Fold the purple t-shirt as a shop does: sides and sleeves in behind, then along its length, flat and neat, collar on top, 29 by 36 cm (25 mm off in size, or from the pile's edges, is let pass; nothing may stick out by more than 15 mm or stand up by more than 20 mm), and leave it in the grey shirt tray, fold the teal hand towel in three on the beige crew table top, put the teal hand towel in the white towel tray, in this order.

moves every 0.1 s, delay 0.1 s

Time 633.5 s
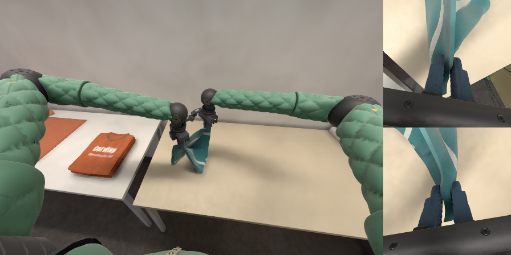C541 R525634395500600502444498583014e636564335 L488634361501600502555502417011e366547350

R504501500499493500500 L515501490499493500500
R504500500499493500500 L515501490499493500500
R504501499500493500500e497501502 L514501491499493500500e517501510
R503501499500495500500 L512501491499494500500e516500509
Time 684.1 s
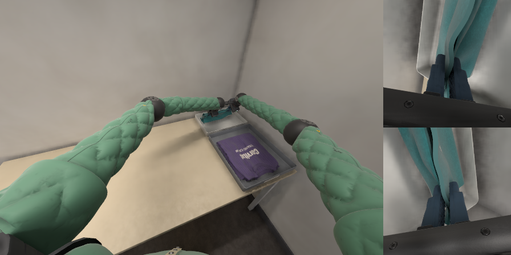C541 R585667495480582554471442576008e612593341 L539667478481582554528557423008e455582370

R503506487 L503508487498500499500
R503508486499500499500 L502509487
R503507487498500499500 L503509487498500500500
R503506488 L503509487498500499500
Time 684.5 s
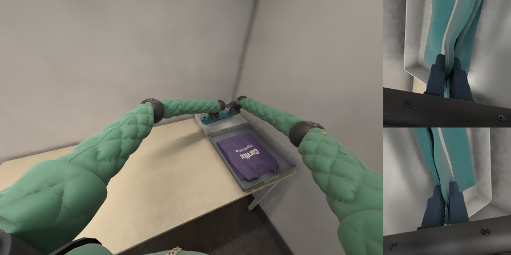C541 R586672490481583552471445578008e617594339 L541671474482583552528556422008e454585370

R503507487498499499500 L503508487498500499500
R504507487 L503508488498500499500
R504506487498500499500 L504508487
R504507486498500499500 L503508487498500499500
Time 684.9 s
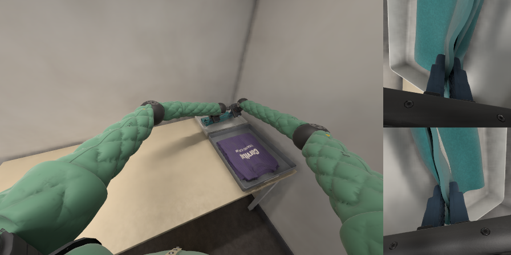C541 R588676486482585550470447579008e621595336 L543676469482585550528553420008e454587369

R503508486498500499500 L503508486497500499500
R504508486497500499500 L503508486497499499500
R504507487497500498500 L503508487497499499500
R503505487 L503507487e514509496
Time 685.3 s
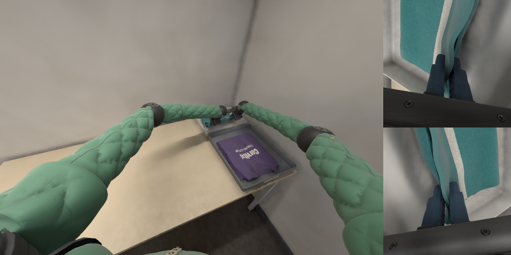C541 R590680481483587547469450581008e624597334 L544680464483587547529550419008e454590369

R503505488498500499500 L503505488498500499500
R504503488 L503503488
R502502489e491505503 L502503489
R502501491 L501503491
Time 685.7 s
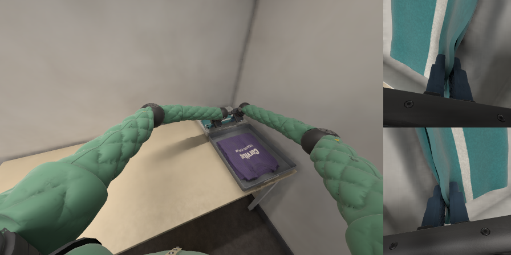C541 R592683477484588545469452582008e628598332 L546682459484588545530548418008e453590369

R501499494 L501501493
R500499495
hold
hold
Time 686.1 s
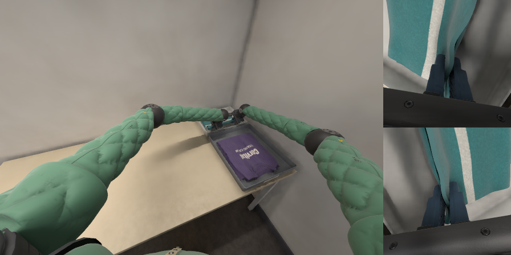C541 R592684475484588545469452582008e630597330 L547683458484588545530548418008e453591369

L499499498
hold
hold
hold
R499496499
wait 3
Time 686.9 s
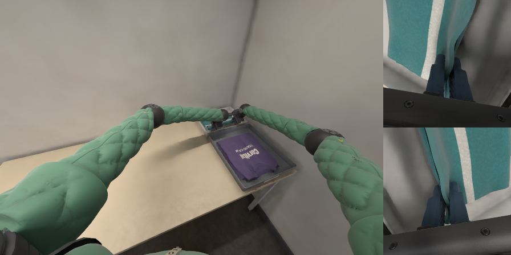C541 R592683475484588545469452582008e630597330 L547683458484588545530548418008e453591369

R500498498
R500498497500500500508 L499499498500500500508
R500499496 L499500497
R500499496500500499516 L500500496500500500510
R500499496 L500499496
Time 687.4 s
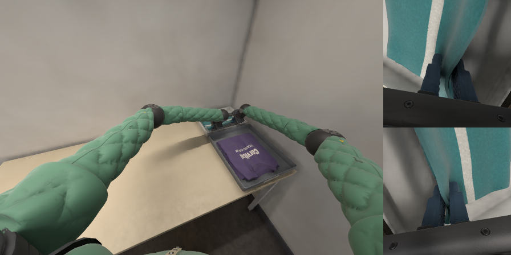C541 R593684474483588545469452582013e631597330 L547684457483587546530548418016e453591368

R499498496 L500499495
R500497495499500500500 L500498495499500499500
R500496494 L501497495498500499500
R501495494497500499500 L501496494497500499500
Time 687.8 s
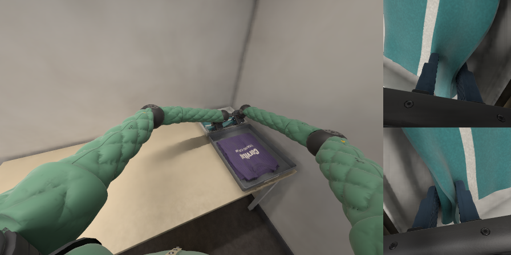C541 R593684473484588545469452582024e632597329 L547684456484588545530548417024e453591368

R501494493496500498505 L501495493496500499505
R500493493496500498500 L500494493496500498500
R501493493496500498500 L500493494496500498500
R501493493496500498496 L501493493496500498497
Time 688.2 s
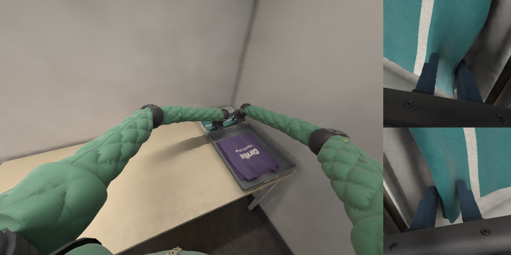C541 R594683471485590541468457584030e633595329 L548683454485590541530543415029e452591369

R501492493496500498500 L502493493496500498500
R501491492495500498500 L501492492495500498500
R501489492495500498500 L501490493495500499500
R501488494496500499500 L501489494496500499500
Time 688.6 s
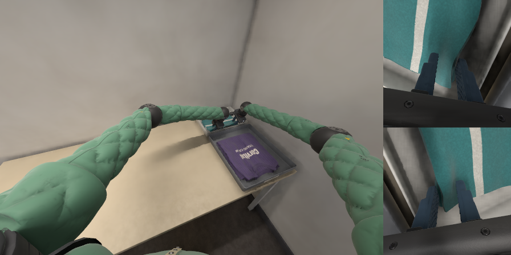C541 R595681468488593535467463587026e633593330 L549681451488593535531537413026e450591369

R500488496497500499505 L501488495497500499505
R500485498498500499500 L500485497498500499500
R498482500498500499510 L499482500499500499507
R498478502e484494512 L497479503499500499500e509494501
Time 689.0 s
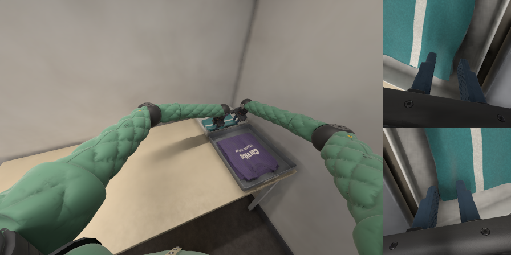C541 R595676467489594531466467588030e634591330 L549676449489595531532533411031e449589369

R497476503499500499505 L496477504499500499505
R497473504 L496474505499500500500
R496474504499500499505 L497474504499500500505
R496476505 L497476504
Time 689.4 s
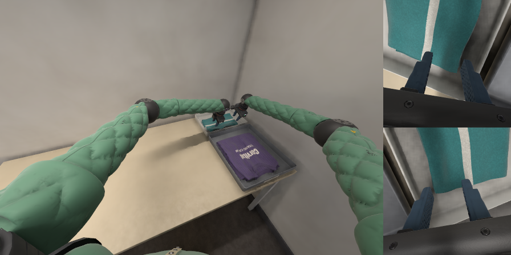C541 R595667468490595529466469589041e634585332 L549668451490595529532531411040e448584370

R496479504499500500505 L497479504499500500505
R497484503 L497484503
R498488502 L499489502
R499492500 L499493501
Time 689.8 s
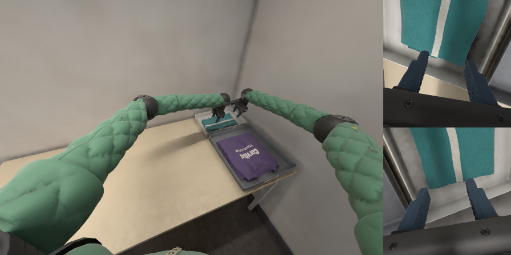C541 R594660471490595528466470589050e632582333 L548660453490595528532530410050e447581371

L499496499
hold
hold
hold
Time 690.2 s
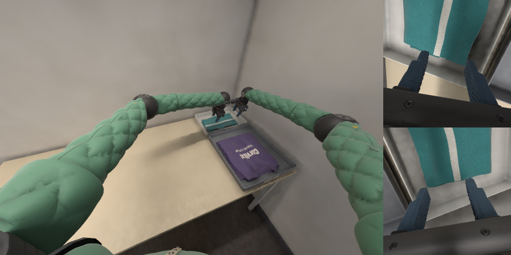C541 R594658471490595528466470589050e632581333 L548658454490595528532530410050e447580371

hold
L499498499
L498497499
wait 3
R498496497500501500506 L497496497500500499506
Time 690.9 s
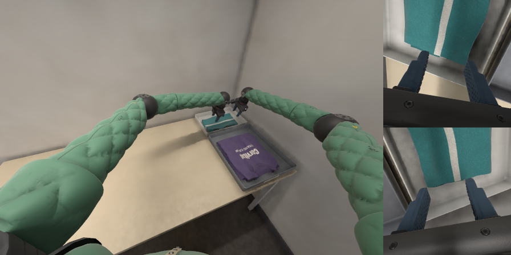C541 R594658471490595528466470589050e632581333 L547658454490595528532530410050e447580371

R496493494500501500512 L495493495500501499512
R494488490500502500500e495498504 L490489492500502500500e498497500
R492484486500502500505 L486485489500503500512
R491481482500503500500 L482482486500503500500
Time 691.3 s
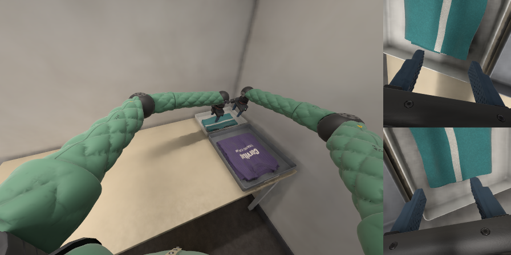C541 R592656468491595528468470590067e634580332 L545655451490595528530530410068e443578371

R489481479500504500507 L480481484500503500506
R487479478500504500500 L478480483500504500500
R488480477500504500505 L478481483500504500506
R487483476500504500500e505494497 L478483482499505500500
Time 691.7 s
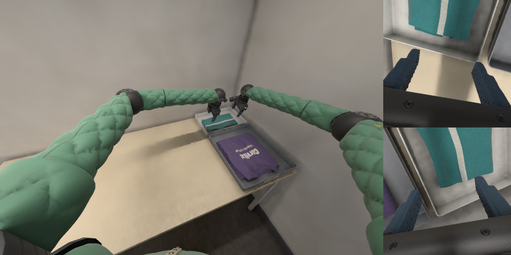C541 R588648460492595529473470591079e641576328 L537648446492595529526530408079e431574372

R487485476500504500504 L479485482499505500504
R484486474499505500500 L478487482499504500500
R482488471499505500504 L476488480500504500503e478495497
R478489467500506500500 L474489477500506500500
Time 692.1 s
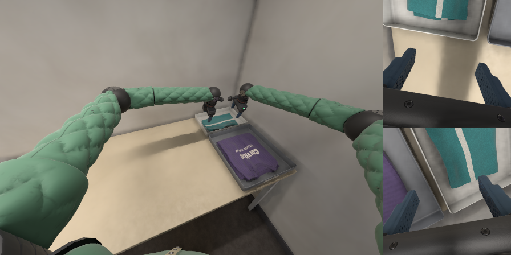C541 R583643450494595529479470593088e648571324 L529643439494595529520530407087e418571371

R476489463500506500503 L473489475500507500504
R474489460500507500500e503497498 L471490473499507500500
R471490458499507500504 L470489472499507500503
R470490457499507500500 L468490472500507500500
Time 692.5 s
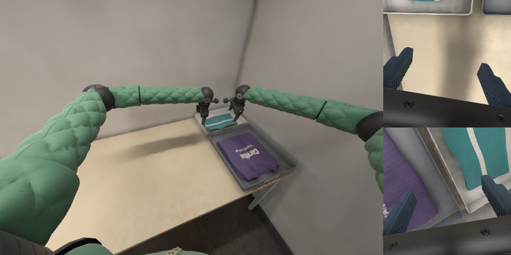C541 R573639436497595531488469594095e653569320 L518639429497595530510530405094e404568368

R470491456499507500503 L469491471500508500504
R469491456500508500500 L469491471499508500500e467497487
R470492458500507500504 L471492472499507500503e472495488
R473493460499507500500 L473492475500506500500
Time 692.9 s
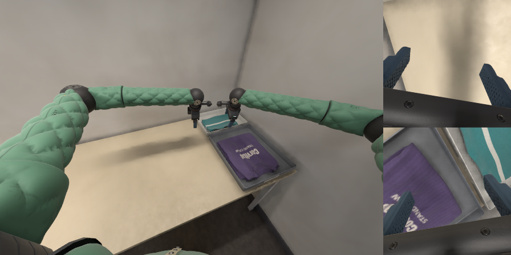C541 R561636418501595531498469595102e656568318 L506635417500595530500530405101e388566363

R475494463499506500503e495501505 L476494477500506500504
R478495469500505500500e494500506 L480494480500505500500
R482495475500504500504 L483495483499504500503
R488497481499503500500 L488496488499503501500
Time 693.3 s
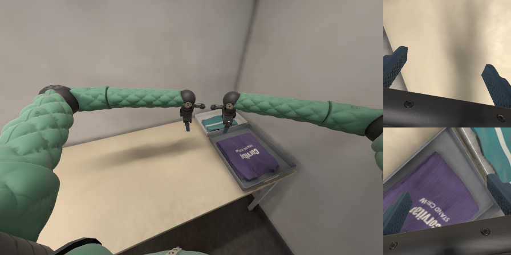C541 R552633405503595531506469595109e656567319 L497633409503595530493530405108e376563357

R492497487499502500500 L493496492500502501500
R497498494 L497498496500501500500
hold
hold
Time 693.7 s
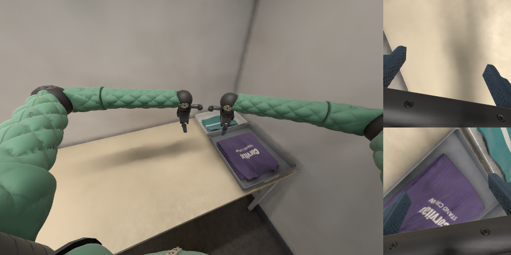C541 R549633401504595530508470595109e655567320 L494632407503595530490530405108e372563355

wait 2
R500499498 L501498498
L502498498
hold
R500499499
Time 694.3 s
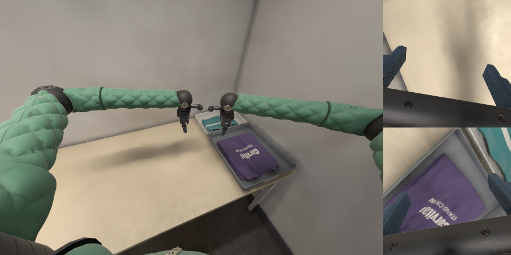C541 R549633401504595530508470595109e655567320 L494632406503595530490530405108e372563355

hold
R500499499
hold
hold
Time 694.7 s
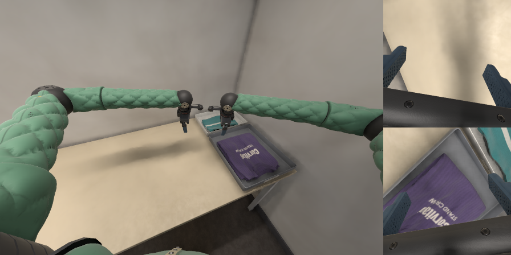C541 R549633401504595530508470595109e655567320 L494632406503595530490530405108e372563355

hold
hold
hold
hold
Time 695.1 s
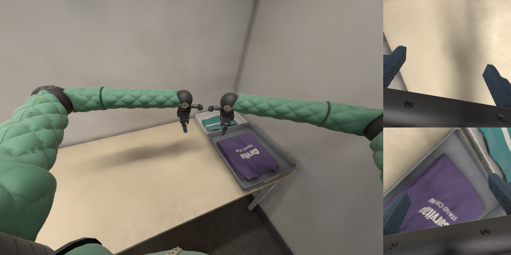C541 R549633401504595530508470595109e655567320 L494632406503595530490530405108e372563355

done
